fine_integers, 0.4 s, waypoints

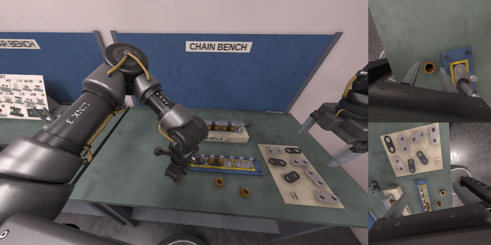R 448 -332 261, 0 0 -100, -98 -18 0, 110. L 374 107 49, 7 20 -98, 95 -31 0, 49. Base. Camera 133 17 561, 74 15 -66, 20 -98 0
44784,-33172,26142,-24071,20146,4,11000,37379,10669,4863,-24321,-17653,-2611,4852,0,0,0

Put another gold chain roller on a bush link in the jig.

44792,-33150,26145,-24073,20146,5,11000,37345,10623,2548,-24373,-17676,-2435,4852,-1,0,3
